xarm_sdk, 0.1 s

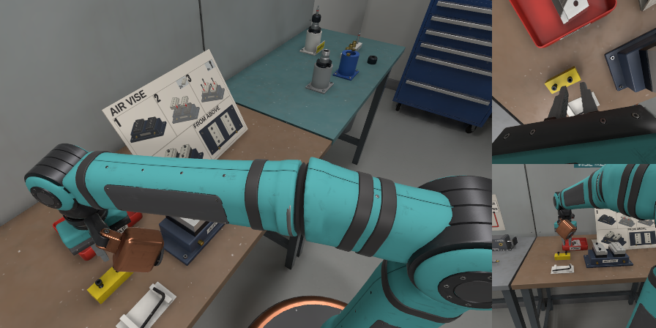R 543 32 959, -1 -3 -100, -49 -87 3, 24. Camera 165 256 1525, 25 -69 -68, -94 -34 0
arm.set_servo_cartesian([542.9, 31.5, 958.9, 178.4, -0.4, -29.2])
arm.set_gripper_position(182)

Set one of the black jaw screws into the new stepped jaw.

arm.set_servo_cartesian([546.1, 39.6, 930.9, 179.7, 0.2, -18.1])
